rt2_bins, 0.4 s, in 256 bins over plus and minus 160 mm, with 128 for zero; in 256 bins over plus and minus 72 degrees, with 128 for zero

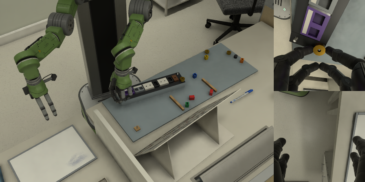R 407 -428 92, 0 0 -100, 97 25 0, 126, tips 18 -74 147, 18 74 147, -18 74 147, -18 -74 147. L 477 -104 65, 5 -14 -99, 94 35 0, 21, tips 19 18 145, 18 -19 146, -18 -7 144, -18 7 144. Base. Camera 1370 -361 1129, -63 24 -74, 37 93 -2

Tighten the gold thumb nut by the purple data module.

0 128 128 128 128 128 128 0 128 128 128 128 128 128 128 128 128 128 128 128 131 130 128 128 128 158 217 128 128 128 128 128 128 128 128 128 128 128 128 128 128 128
